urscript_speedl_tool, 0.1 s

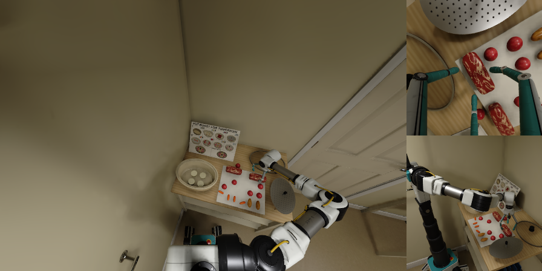R 444 1124 468, 0 100 0, -96 0 -27, 88, tips 0 -50 200, 44 25 200, -44 25 199. Base. Camera 1195, 0 79 61, 100 1 0

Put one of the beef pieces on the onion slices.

speedl(in_tool([-0.002, 0.002, 0.070, 0.00, 0.00, 0.00]), a=5)
rq_move(126)
set_thumb([0.000, 0.000, 0.000])
set_index([0.000, 0.000, 0.000])
set_middle([0.000, 0.000, 0.000])
set_base([0.000, 0.000, 0.00])
